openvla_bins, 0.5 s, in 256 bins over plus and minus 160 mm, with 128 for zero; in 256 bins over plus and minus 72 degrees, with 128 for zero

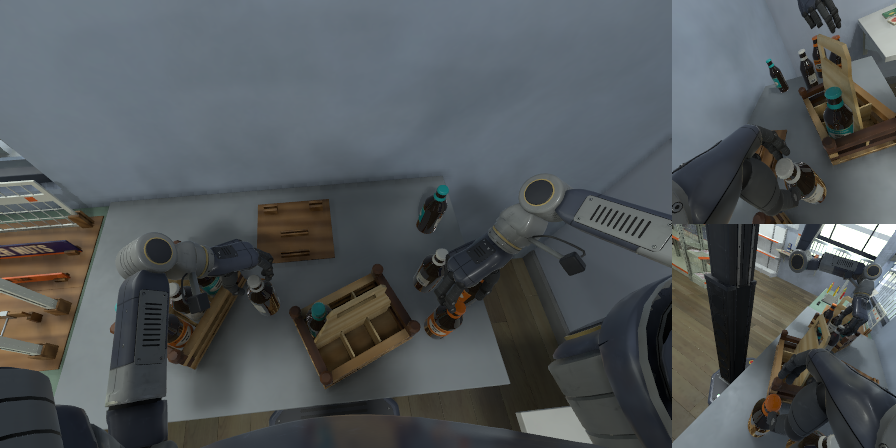R 251 147 638, 8 73 68, -96 23 -14, 48, tips 15 15 124, 24 78 125, 6 78 125, -10 41 66, -21 39 59. L -177 125 706, 10 60 80, -79 53 -31, 46, tips 15 -16 124, 24 -77 126, 7 -77 125, -10 -41 66, -21 -39 60. Base. Head -6 60. Camera 856, 0 -50 -87

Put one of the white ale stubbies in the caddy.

128 128 128 128 128 128 129 128 128 128 128 128 128 128 128 128 128 128 128 128 128 128 128 128 128 128 128 128 95 128 124 128 128 132 128 127 132 128 128 128 128 128 128 128 128 128 128 128 128
